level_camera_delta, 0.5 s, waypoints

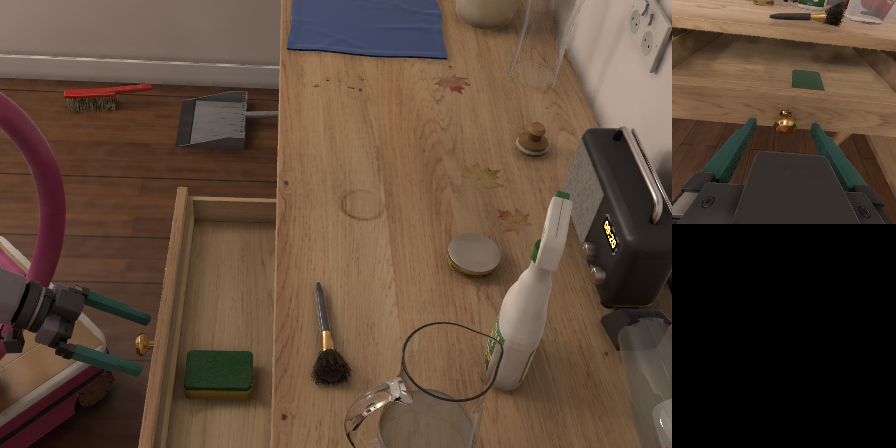R -217 966 703, 86 50 3, 4 0 -100, 80. Camera 1652, 5 70 71, 100 -7 0

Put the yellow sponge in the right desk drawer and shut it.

R518500500
